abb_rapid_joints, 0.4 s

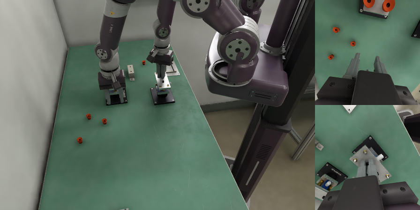R joints -30 34 34 101 0 11 121, 352 -18 931, 0 0 -100, -100 1 0, 8. L joints 4 46 15 97 0 21 -64, 465 220 947, 0 0 -100, -86 -51 0, 40. Torso joints 831. Base. Camera 74 808 1554, 25 -69 -68, -94 -34 -1
T_ROB_R: MoveAbsJ [-30.3,34.2,33.7,100.8,0.3,11.3,120.7], vmax, fine, tool0;
T_ROB_R: g_MoveTo 8.2;
T_ROB_L: MoveAbsJ [4.3,46.2,15.1,96.9,0.1,21.4,-63.9], vmax, fine, tool0;
T_ROB_L: g_MoveTo 39.7;
Set_torso [831.4];
Set_base [0.0,0.0,0.0];

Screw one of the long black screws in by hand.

T_ROB_R: MoveAbsJ [-30.4,34.2,33.6,100.8,0.3,11.5,120.7], vmax, fine, tool0;
T_ROB_R: g_MoveTo 23.2;
Set_base [0.1,-0.1,0.0];
